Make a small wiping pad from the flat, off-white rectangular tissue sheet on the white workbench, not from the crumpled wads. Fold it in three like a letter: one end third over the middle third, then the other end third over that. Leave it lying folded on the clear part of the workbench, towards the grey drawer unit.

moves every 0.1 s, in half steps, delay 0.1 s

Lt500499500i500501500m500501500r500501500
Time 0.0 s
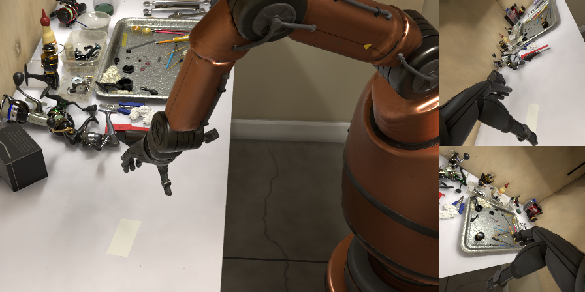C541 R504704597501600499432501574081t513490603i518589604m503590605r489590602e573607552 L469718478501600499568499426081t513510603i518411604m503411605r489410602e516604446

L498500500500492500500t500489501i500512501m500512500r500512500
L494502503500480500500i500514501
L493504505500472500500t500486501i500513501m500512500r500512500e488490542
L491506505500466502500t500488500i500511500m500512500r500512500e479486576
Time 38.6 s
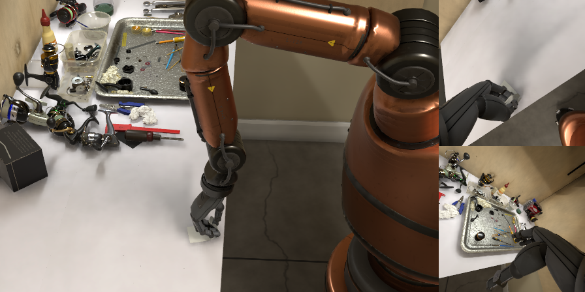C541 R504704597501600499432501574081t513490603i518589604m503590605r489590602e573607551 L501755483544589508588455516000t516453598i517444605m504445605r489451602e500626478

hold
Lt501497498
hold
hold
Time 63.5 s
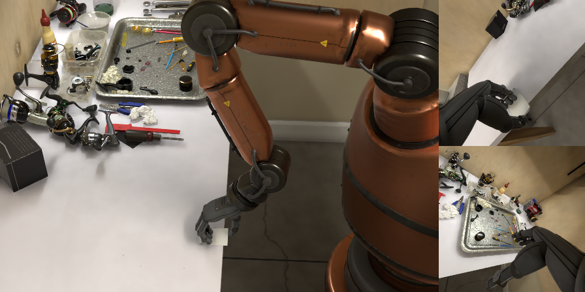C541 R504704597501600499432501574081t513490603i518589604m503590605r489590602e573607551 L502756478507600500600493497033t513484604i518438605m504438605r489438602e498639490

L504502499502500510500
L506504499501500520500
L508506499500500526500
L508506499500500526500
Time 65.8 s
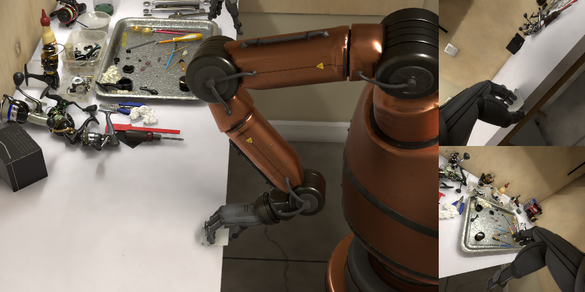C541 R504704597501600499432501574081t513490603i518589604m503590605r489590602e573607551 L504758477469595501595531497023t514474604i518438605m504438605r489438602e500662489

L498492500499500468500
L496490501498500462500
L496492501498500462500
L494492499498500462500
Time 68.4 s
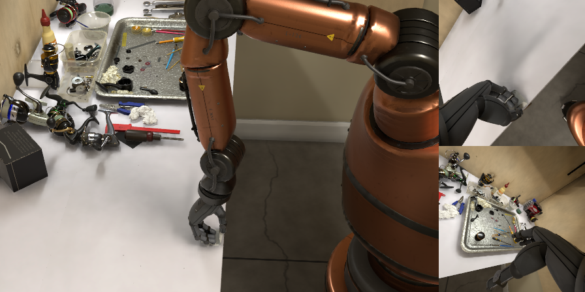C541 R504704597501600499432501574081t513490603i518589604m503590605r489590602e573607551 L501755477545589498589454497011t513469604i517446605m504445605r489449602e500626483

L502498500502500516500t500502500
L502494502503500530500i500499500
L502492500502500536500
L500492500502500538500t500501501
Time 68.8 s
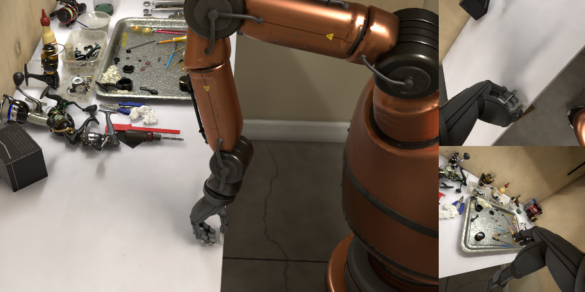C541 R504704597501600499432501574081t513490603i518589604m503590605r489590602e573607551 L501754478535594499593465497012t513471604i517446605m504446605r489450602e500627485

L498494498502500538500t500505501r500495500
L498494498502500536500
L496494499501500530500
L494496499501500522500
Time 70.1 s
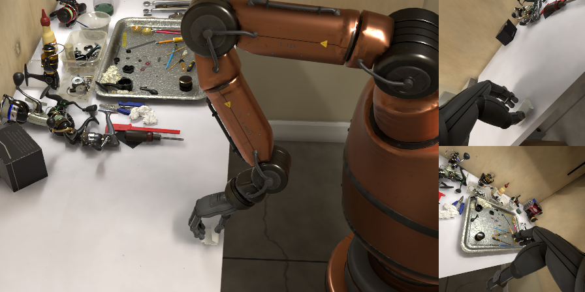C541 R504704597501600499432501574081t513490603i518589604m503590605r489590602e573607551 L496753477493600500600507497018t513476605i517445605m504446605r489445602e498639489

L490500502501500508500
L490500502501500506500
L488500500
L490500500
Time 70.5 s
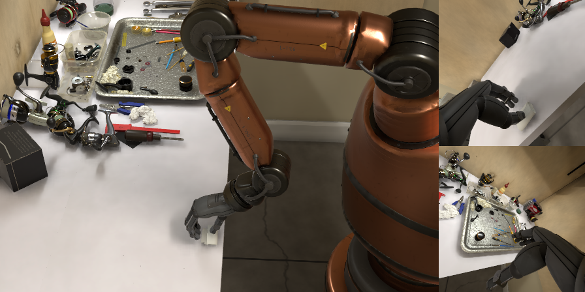C541 R504704597501600499432501574081t513490603i518589604m503590605r489590602e573607551 L494753477488599501599512497018t513476605i517445605m504446605r489445602e498641489

L494498501
L498498500
hold
hold
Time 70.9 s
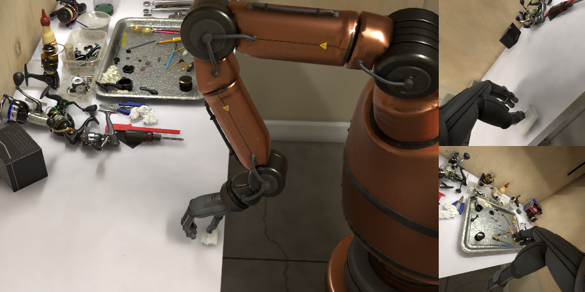C541 R504704597501600499432501574081t513490603i518589604m503590605r489590602e573607551 L492753477488599501599512497018t513476605i517445605m504446605r489445602e498640489

L502494500498500498500
L504486501497502496500
L508482501499502494500
L514482500499500492500
L520484499498500488500
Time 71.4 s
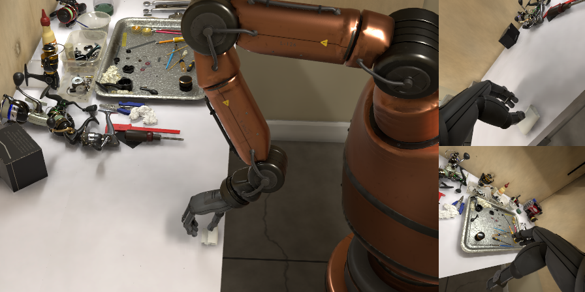C541 R504704597501600499432501574081t513490603i518589604m503590605r489590602e573607551 L493751478490600500599510496018t513476605i517445605m504446605r489445602e499637489

L522490501500500486500
L524498500500500486500
L524504500500500486500
L518508499500500488500
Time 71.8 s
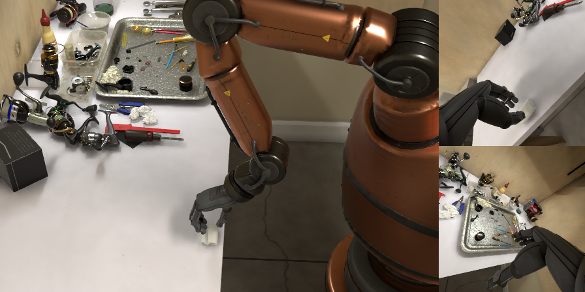C541 R504704597501600499432501574081t513490603i518589604m503590605r489590602e573607551 L498749477500600500600500496018t513476605i517445605m504446605r489445602e499632489

L512510500499500492500
L506508501499500494500
hold
hold
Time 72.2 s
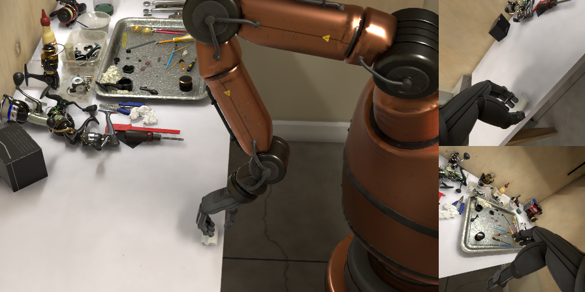C541 R504704597501600499432501574081t513490603i518589604m503590605r489590602e573607551 L501750478507600499600493496018t513476605i517445605m504446605r489445602e499632489

hold
L498500498500498516500
L493502497503498532500
L491506497503500532500
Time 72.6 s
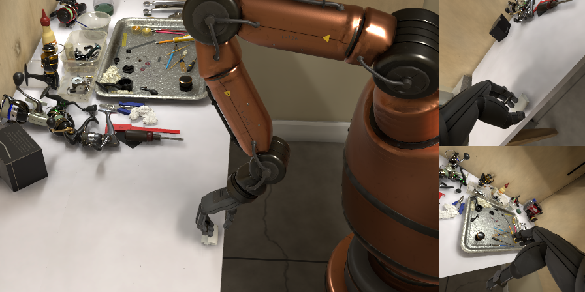C541 R504704597501600499432501574081t513490603i518589604m503590605r489590602e573607551 L501750478503600499600497497018t513476605i517445605m504446605r489445602e499634489

L490508498502500526500
L490510500500500516500
L490508500499500508500
L490506500
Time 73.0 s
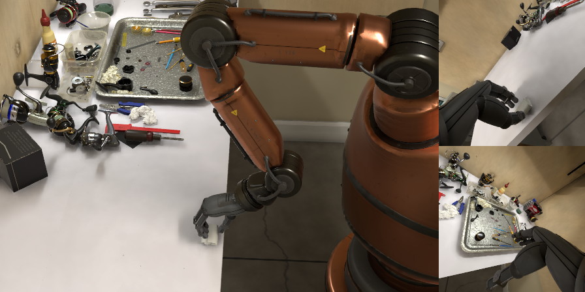C541 R504704597501600499432501574081t513490603i518589604m503590605r489590602e573607551 L498752477484599501599516497018t513476605i517445605m504446605r489445602e498644489

L490502500500500502500
L488500500
L488500500
L490500502
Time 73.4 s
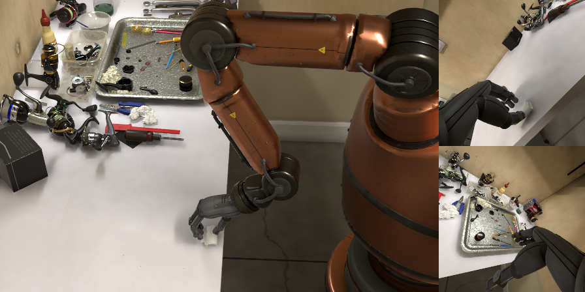C541 R504704597501600499432501574081t513490603i518589604m503590605r489590602e573607551 L495753477482598500598518497018t513476605i517445605m504446605r489445602e498645489

L492500501
L494500501
hold
hold
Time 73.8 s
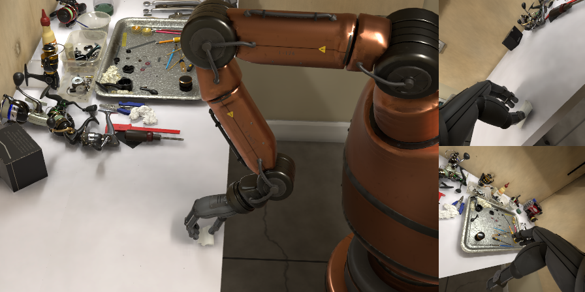C541 R504704597501600499432501574081t513490603i518589604m503590605r489590602e573607551 L493753477482598501598518497018t513476605i517445605m504446605r489445602e498644489

hold
L502496500499492496500t500506500i500495500m500494500r500494500
L502494502501484494500
L502492502501480492500
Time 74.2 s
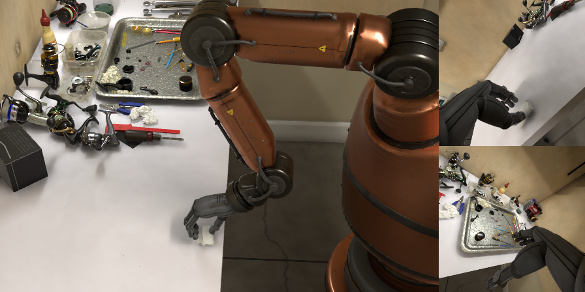C541 R504704597501600499432501574081t513490603i518589604m503590605r489590602e573607551 L494753477484599500599516501023t513478605i517443605m504443605r489442602e498643489

L504492501500480490500
L507492503502488484500
L509492503503496477500
L508496501502500473500
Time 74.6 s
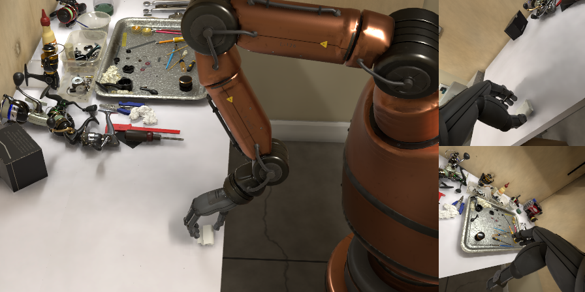C541 R504704597501600499432501574081t513490603i518589604m503590605r489590602e573607551 L495751478494600500599506512029t513481605i517440605m504440605r489439602e498637489

L504500501502500473500
L500502502503500477500
L500502500502500484500
L500502500501500492500
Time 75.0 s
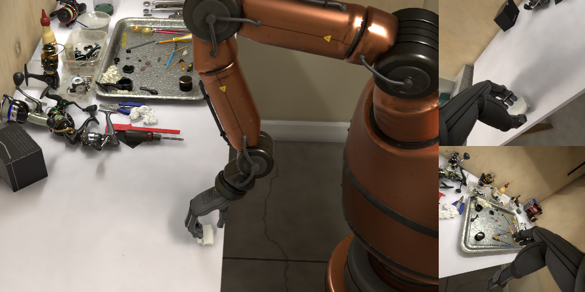C541 R504704597501600499432501574081t513490603i518589604m503590605r489590602e573607551 L496752478511599501599488512029t513482605i517440605m504440605r489439602e499630487

hold
hold
hold
L492498499502500486500t500495500i500504500m500505500r500505500
L484498500504500471500
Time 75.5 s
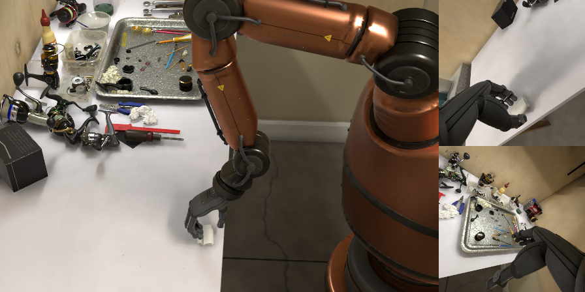C541 R504704597501600499432501574081t513490603i518589604m503590605r489590602e573607551 L496752478514599502598486512029t513482605i517440605m504440605r489439602e499629487

L480500499505500467500i500504500
L480502499505500469500t500492498i500503499
L484504498503500469500t500500499i500499500
L490506500502500473500t501492498i500504499m500502499
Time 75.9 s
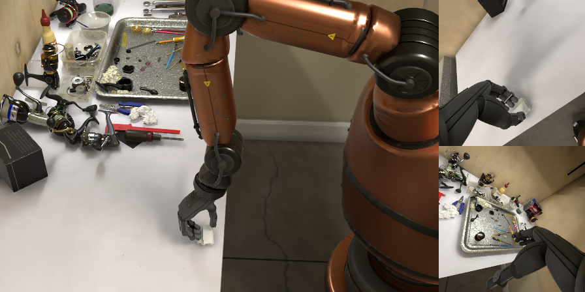C541 R504704597501600499432501574081t513490603i518589604m503590605r489590602e573607551 L493752478535593505593465512019t513476604i517444605m504445605r489444602e500624481

L496510499501500482500t501487496i500508498m500505498
L500510500502500490500t502483494i500510497m500505498
L502506500501500494500t499507502i500497501m500498501
hold
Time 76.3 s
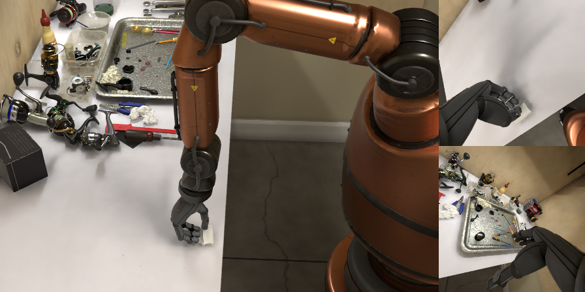C541 R504704597501600499432501574081t513490603i518589604m503590605r489590602e573607551 L492754478549587506587451511001t514463600i517451603m504449603r489444602e500625478

hold
Lt499508502
Lt500504500
Lt500502500
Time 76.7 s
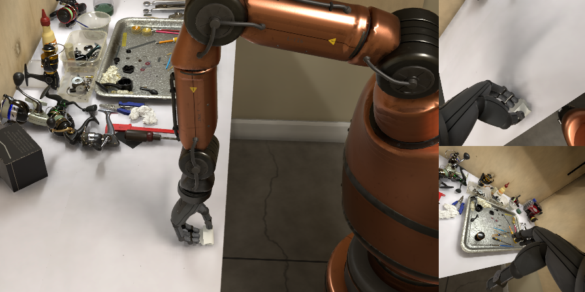C541 R504704597501600499432501574081t513490603i518589604m503590605r489590602e573607551 L492754478550587506586450511018t512476604i517445605m504445605r489444602e500625478

hold
hold
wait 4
L502500502498500512500
L504502501498500525500
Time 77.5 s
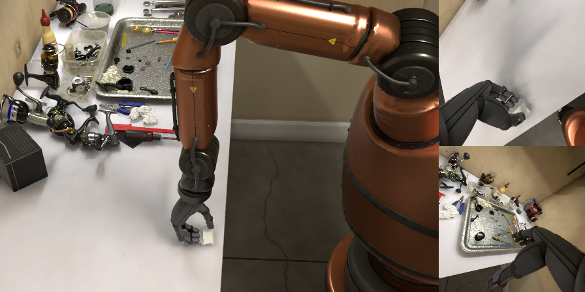C541 R504704597501600499432501574081t513490603i518589604m503590605r489590602e573607551 L492754478549587506587451511021t512478604i517445605m504445605r489444602e500625478

L506502501497500531500
L504500499496500527500
L502500500498500516500
hold
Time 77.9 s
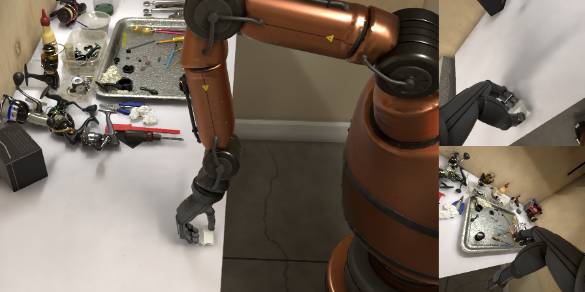C541 R504704597501600499432501574081t513490603i518589604m503590605r489590602e573607551 L492755478531595504594469512021t512478604i517445605m504445605r489444602e500627483

hold
hold
Lt501488499
hold
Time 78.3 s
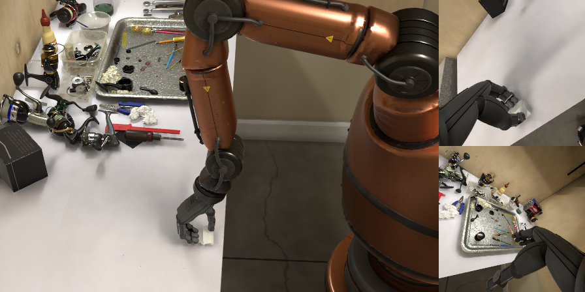C541 R504704597501600499432501574081t513490603i518589604m503590605r489590602e573607551 L492755478529595504595470512020t512478604i517445605m504445605r489444602e499627483

hold
Lt501495500
hold
hold
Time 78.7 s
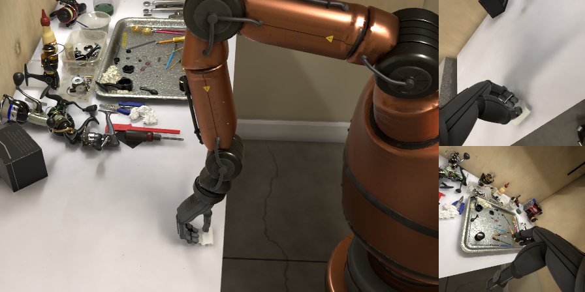C541 R504704597501600499432501574081t513490603i518589604m503590605r489590602e573607551 L492755478529595504595470512009t513466604i517445605m504445605r489444602e499627483

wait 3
L502494500t499517500i500494500m500495500r500495500
L506488501
L509484503t499514500
L513486504498500502500
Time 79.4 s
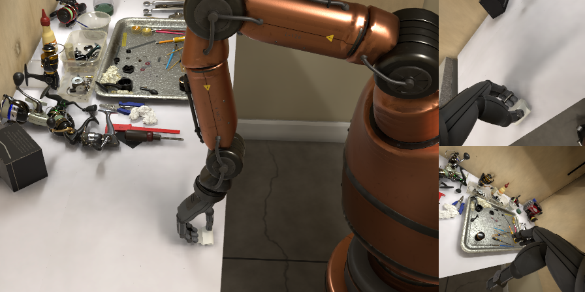C541 R504704597501600499432501574081t513490603i518589604m503590605r489590602e573607551 L493754478529595504595470512022t513476604i518441605m504441605r489441602e500626483

L515492504499500504500
L515496504499500508500
L512500502499500508500
L510502500499500508500
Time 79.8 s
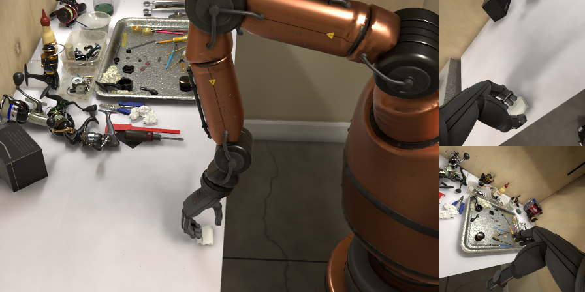C541 R504704597501600499432501574081t513490603i518589604m503590605r489590602e573607551 L495752479526597503596474512030t513482604i518439605m504440605r489439602e500625485

L506506501498500510500
L504508499498500510500
L502508500499500508500
L500508500499500508500
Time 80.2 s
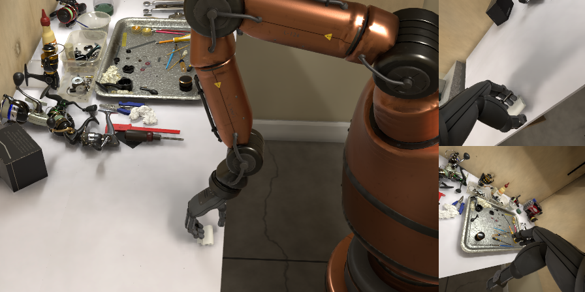C541 R504704597501600499432501574081t513490603i518589604m503590605r489590602e573607551 L497753479519598502597481512030t513482604i518439605m504440605r489439602e500628487

L498508500499500508500
L498508500
L498504500500500502500
hold
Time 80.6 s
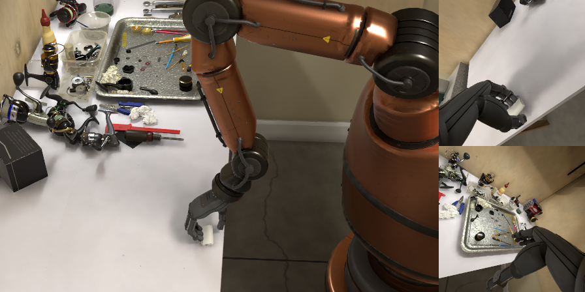C541 R504704597501600499432501574081t513490603i518589604m503590605r489590602e573607551 L496755479514599502598486512030t513482604i518439605m504440605r489439602e499632488

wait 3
L502500500
L502502500
hold
hold
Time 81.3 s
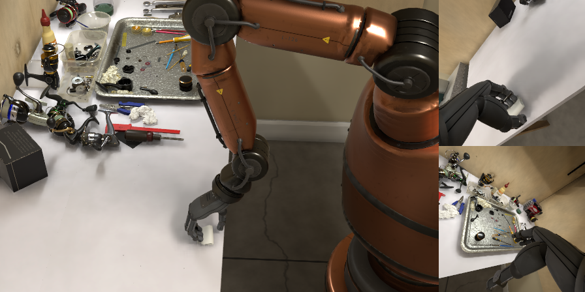C541 R504704597501600499432501574081t513490603i518589604m503590605r489590602e573607551 L496755479514599502598486512030t513482604i518439605m504440605r489439602e499632488

hold
L500496500500500498500
L498492498501500494500
L494494499501500492500
L491496497501500492500
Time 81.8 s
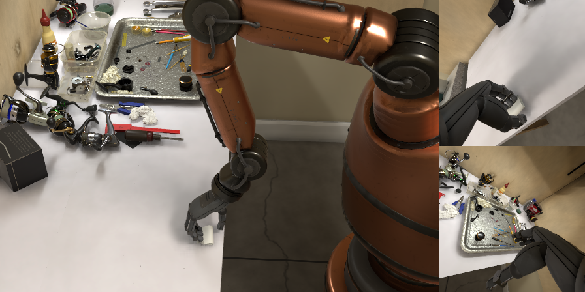C541 R504704597501600499432501574081t513490603i518589604m503590605r489590602e573607551 L496755479516599502598484512030t513482604i518439605m504440605r489439602e499631488

L494502499
L498506498
hold
hold
